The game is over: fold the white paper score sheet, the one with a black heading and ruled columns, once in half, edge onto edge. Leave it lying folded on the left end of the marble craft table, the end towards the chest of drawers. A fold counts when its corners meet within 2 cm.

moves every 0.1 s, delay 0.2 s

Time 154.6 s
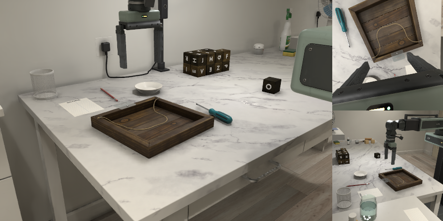C522 R481552465500600500420500439110e500485449

hold
R499500500
R493500502
R484500506
R474500509
R465500512
R457500514
R452500514
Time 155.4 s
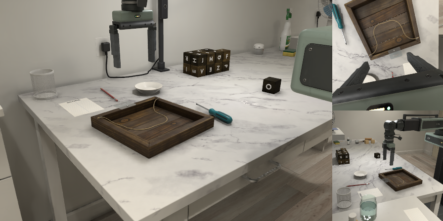C522 R475552467501600500420500439110e494485452

R450500513
R449500513
R450500511
R456500509
R464500507
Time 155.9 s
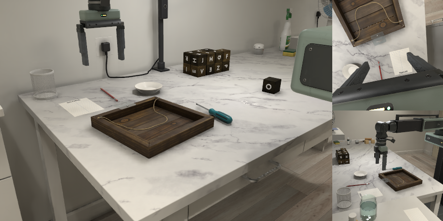C522 R449552475501600499420501440110e468485461

R472500504
R483500502
R493500501
hold
hold
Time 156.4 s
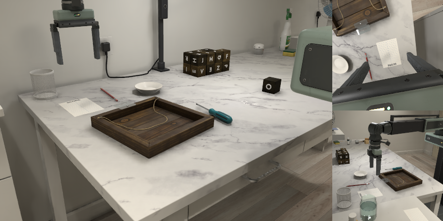C522 R431552478501600500420500439110e451485465

hold
R501502500
R501508500e502508499
R500515500e501515499
R500521500e501520499
R500526500e501522499
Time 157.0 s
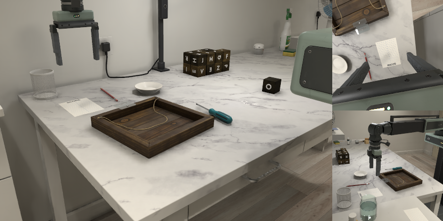C522 R431554478500600500420500439110e451487465

R500529500e501522500
R500529500e501522500
R500527500e501521499
R500528500e501522499
R500529500e501522499
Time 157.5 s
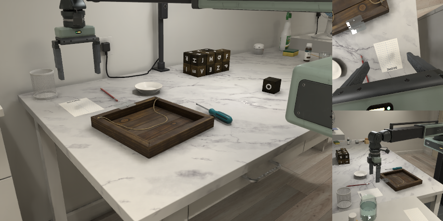C522 R431566478500600500420500439110e451499465

R500529500e501522499
R500528500e501521499
R500528500e501522499
R500528500e501522499
R500526500e501522499
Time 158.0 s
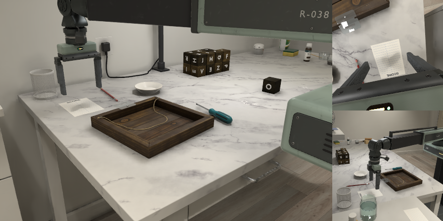C522 R431578478500600500420500439110e451511465

R500521500e501521499
R500513500e501513499
hold
hold
hold
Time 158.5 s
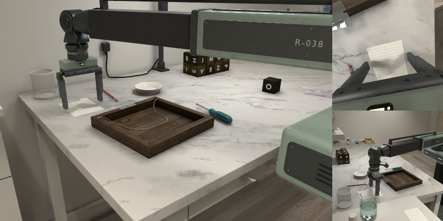C522 R431589478500600500420500439110e451522465

hold
R498499503501499501500
R496499505
R498500504
hold
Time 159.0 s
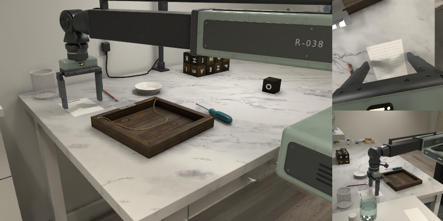C522 R430589479500600501421500439110e451522465

R500500500
hold
R500501500
R500505500e500505501
R500510500e500510501
R500512500e500512501
R500508500e500509500
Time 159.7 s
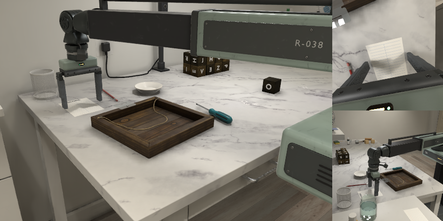C522 R430590480500600501421500439110e451522466

hold
hold
R500500500500500500490
hold
hold
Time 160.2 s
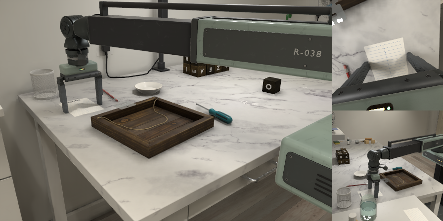C522 R430593480500600501421500439110e450526466

hold
R500500500500500500488
hold
R500500500500500500460
R500500500500500500490
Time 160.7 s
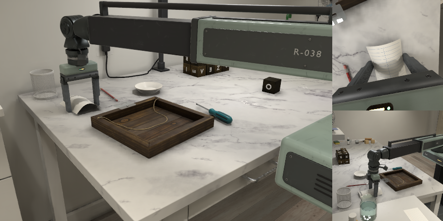C522 R430593480500600501421500439088e450526466

R500500500500500500490
R500500500500500500490
R500500500500500500490
R500500501500500500490
R500500501500500500490
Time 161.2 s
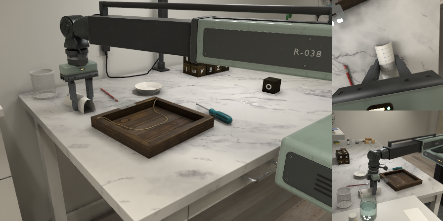C522 R430593480500600500421500439038e450526466

R500500500500499500490
R500500500500499500490
R499500499500500500490
R499500499500501500491
R499500500500500500494
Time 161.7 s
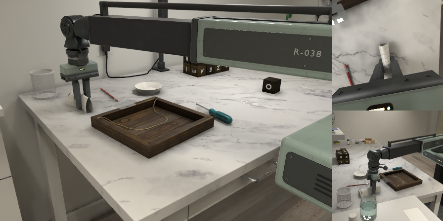C522 R430593480500600500421500438013e451526466

R500500500
R500500500500500500495
hold
hold
hold
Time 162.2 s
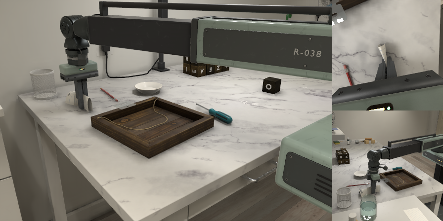C522 R430593480500600500421500438002e450526466

hold
hold
hold
R500499500
hold
hold
R500499500
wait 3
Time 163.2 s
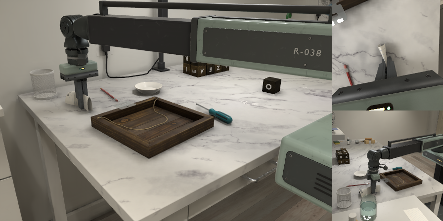C522 R430593480500600500421500438002e450526466

R500500500500500500540
R500500500500500500540
R500500500500500500540
R500500500500500500540
R500500500500500500540
R500500500500500500540
R500500500500500500540
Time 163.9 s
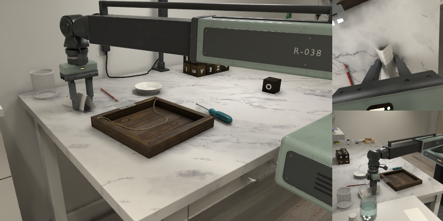C522 R430593480500600500421500438042e450525466

R500500500500500500540
R500500500500500500540
R500500500500500500540
R500500500500500500538
hold
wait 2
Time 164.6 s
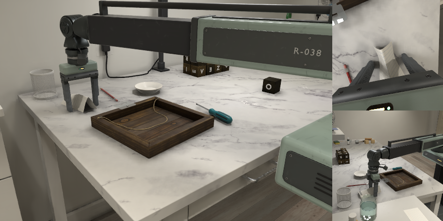C522 R430593480500600500421500438082e450525466

R501500500501500501500
R504499496506500505500
R507497491511500509500
R510494488514500511500
R509492488513500511460
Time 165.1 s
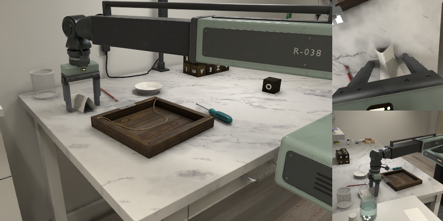C522 R431592479495600506421500438088e453525463

R507494491509500507460
R504497495504500503460
R501500498500500500460
R500500499500500500460
R500500500500500500460
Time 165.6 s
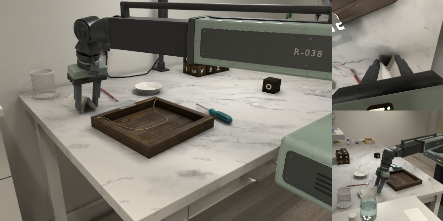C522 R434590474482596522421500438048e467525446

R500500500500500500460
R500500500
hold
hold
hold
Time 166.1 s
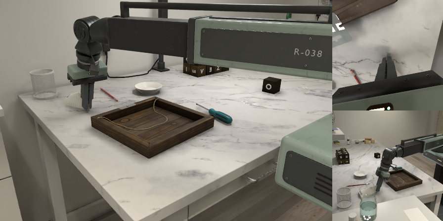C522 R434590474483596522421500438002e467525446

R500500500500500500540
R500500500500500500540
R500500500500500500540
R500500500500500500540
R500500500500500500540
R500500500500500500540
R500500500500500500538
hold
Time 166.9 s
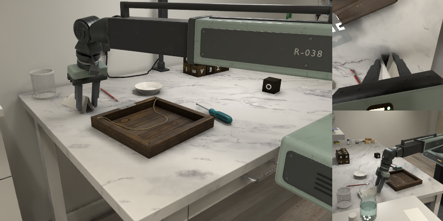C522 R434590474483596522421500438042e467525446

hold
hold
R498500503
R493500509
R491500511500500500460
R493500508500500500460
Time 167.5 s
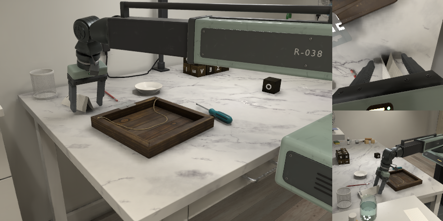C522 R434590474483596522421500438080e467525447

R497500504500500500460
R499500502
R500500501500500500460
R500500500500500500460
hold
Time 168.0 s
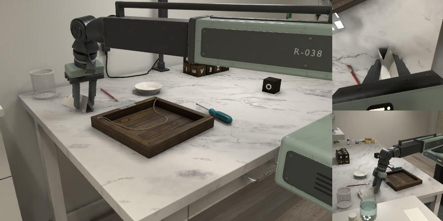C522 R431590478483596522421500438040e464525450

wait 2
R500500500500500500540
R500500500500500500540
R500500500500500500540
R500500500500500500540
R500500500500500500540
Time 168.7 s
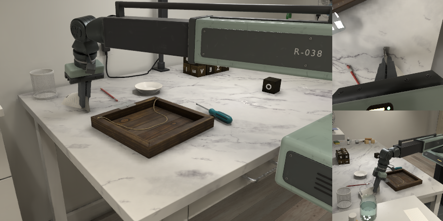C522 R431590478483596522421500438007e464525450

R500500500500500500540
R500500500500500500540
R500500500500500500540
R500500500500500500540
R500500500500500500540
R500500500500500500540
R500500500500500500540
R500500500500500500540
R500500500500500500510
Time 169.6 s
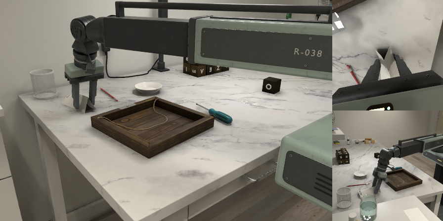C522 R431590478483596522421500438059e464525450

R497500504
R491500512
R485500519
R483500521
R486499517500500501460
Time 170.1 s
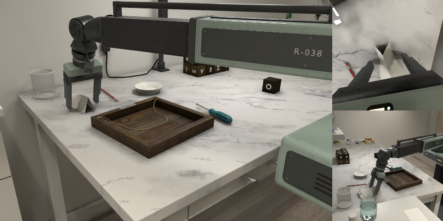C522 R429590481483596522421500438084e462525453

R492499510500500501460
R497499504501500500460
hold
R500500500500500500460
R500500500500500500490
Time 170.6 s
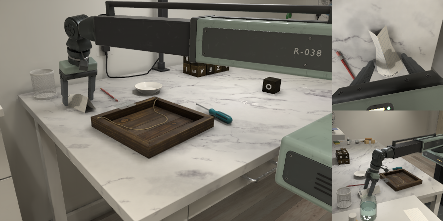C522 R424590488483596522421500438064e456525460

R500500500500500500490
R500500500500500500490
R500500500500500500490
R500500500500500500490
R500500500500500500490
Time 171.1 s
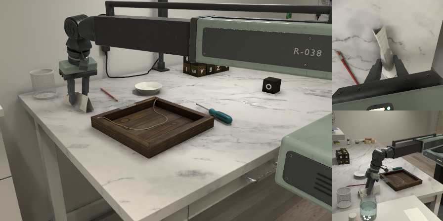C522 R424590488483596522421500438034e456525460

R500500500500500500490
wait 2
R500500500500500500490
R500500500500500500490
R500500500500500500490
hold
R500500500500500500490
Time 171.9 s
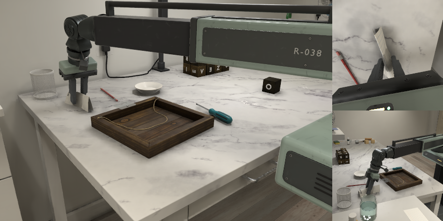C522 R424590488483596522421500438024e456525460

R500500500500500500493
R500500500500500500493
R500500500500500500493
hold
R500500500500500500495
hold
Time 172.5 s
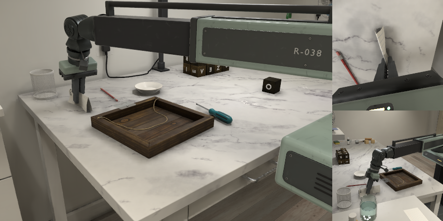C522 R424590488483596522421500438005e456525460

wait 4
R500500500500500500540
R500500500500500500540
R500500500500500500540
R500500500500500500540
R500500500500500500540
R500500500500500500540
R500500500500500500536
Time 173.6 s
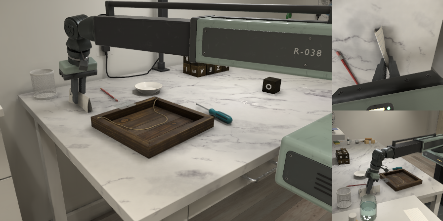C522 R424590488483596522421500438025e456525460

hold
hold
hold
R496500504
R489500513
R488500515500500500460
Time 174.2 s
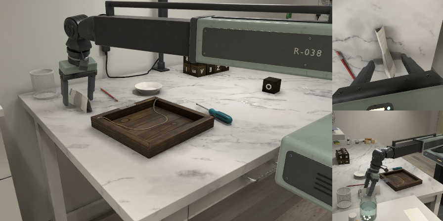C522 R424590488483596522421500438078e456525460

R492500510500500501460
R497499504500500501460
hold
hold
R500500500500500500460
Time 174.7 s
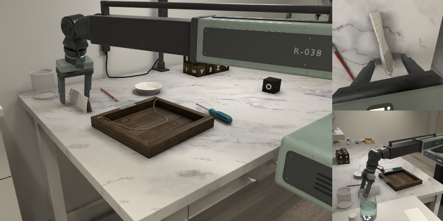C522 R419590493482596522421499438078e452525465

R500500500500500500462
hold
hold
hold
R500500500500500500540
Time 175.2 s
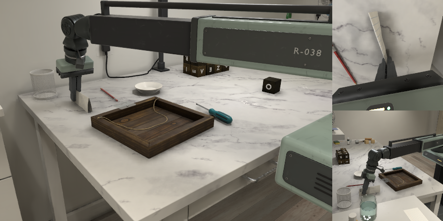C522 R419590493482596522421499438002e452525465

R500500500500500500540
R500500500500500500540
R500500500500500500540
R500500500500500500540
R500500500500500500540
R500500500500500500518
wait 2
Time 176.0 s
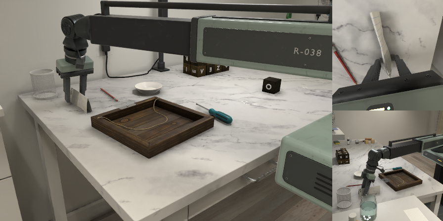C522 R419590493482596522421499438042e452525465

hold
R497500505
R490500513
R488500515500500500460
R492500510501500500460
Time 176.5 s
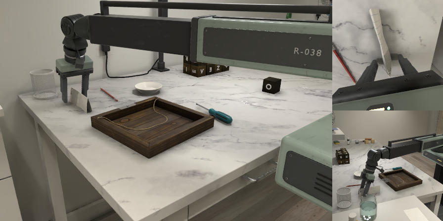C522 R418590495482596522421499438060e451525466

R497499504501500500460
R499499501
hold
hold
hold
hold
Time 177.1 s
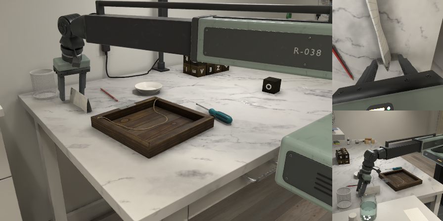C522 R415590499483596522421500438060e447525470

R500500500500500500460
hold
hold
hold
hold
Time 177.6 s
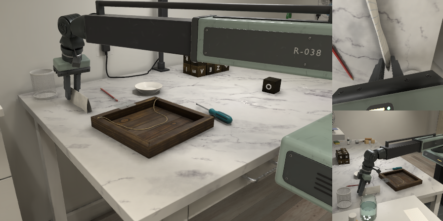C522 R415590498483596522421500438020e447525470

hold
R501500500497500504500
R502499499494500508500
R504497499491500511500
R504494498489500513500
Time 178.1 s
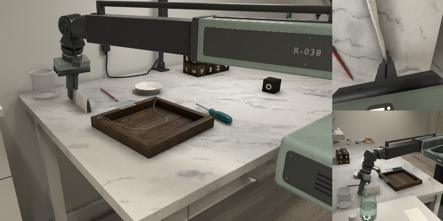C522 R415590498480596521421497438002e449525471

R504491499488500515500
R504488499488500515500
R504485499488499515500
R505483499488499515500
R505480499488500515500
